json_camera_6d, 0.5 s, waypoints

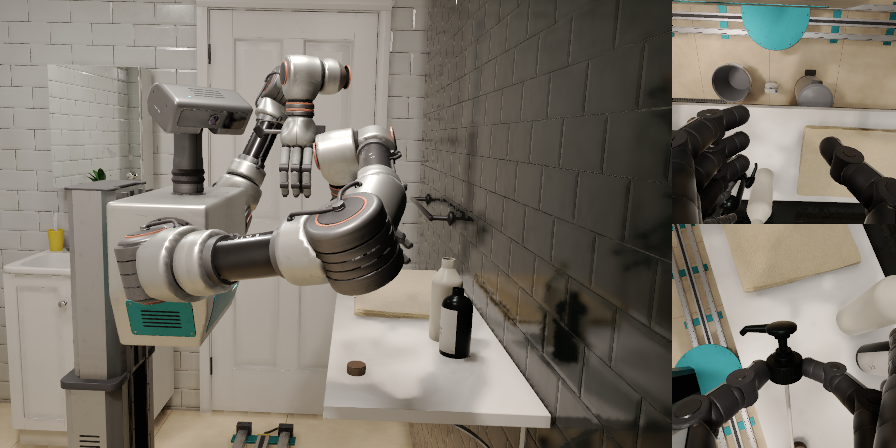R 55 59 1126, 23 79 57, 95 -6 -30, 21, tips 0 -19 144, 23 87 141, 0 20 145, -23 87 141. L -79 -78 1198, -3 99 15, 7 -15 99, 56, tips 0 38 145, 23 -36 146, 0 -36 146, -23 -36 146. Base. Camera 1419, 3 -99 -15
{"right": {"position": [0.055, 0.059, 1.126], "rotation": [0.206, -0.608, 0.767, 0.952, -0.057, -0.301], "gripper": 0.021, "thumb": [0.000, -0.019, 0.144], "index": [0.023, 0.087, 0.141], "middle": [0.000, 0.020, 0.145], "ring": [-0.023, 0.087, 0.141]}, "left": {"position": [-0.079, -0.078, 1.198], "rotation": [-0.997, -0.037, 0.070, 0.074, -0.147, 0.986], "gripper": 0.056, "thumb": [0.000, 0.038, 0.145], "index": [0.023, -0.036, 0.146], "middle": [0.000, -0.036, 0.146], "ring": [-0.023, -0.036, 0.146]}, "base": [0.000, 0.000, 0.000]}

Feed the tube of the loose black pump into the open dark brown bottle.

{"right": {"position": [0.070, -0.004, 1.099], "rotation": [0.208, -0.844, 0.495, 0.890, -0.046, -0.453], "gripper": 0.007, "thumb": [0.000, 0.009, 0.128], "index": [0.023, 0.087, 0.141], "middle": [0.000, -0.025, 0.118], "ring": [-0.023, 0.087, 0.141]}, "left": {"position": [-0.079, -0.078, 1.198], "rotation": [-0.997, -0.039, 0.068, 0.073, -0.149, 0.986], "gripper": 0.057, "thumb": [0.000, 0.038, 0.145], "index": [0.023, -0.036, 0.147], "middle": [0.000, -0.036, 0.147], "ring": [-0.023, -0.036, 0.147]}, "base": [0.000, 0.000, 0.000]}
